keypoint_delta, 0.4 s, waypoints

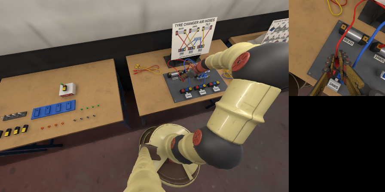R 337 717 501, -23 94 24, 69 -1 72, 12. Base. Camera 865, 0 91 42, 100 0 0

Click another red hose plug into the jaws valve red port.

R518512403469436606459436582 B500500500
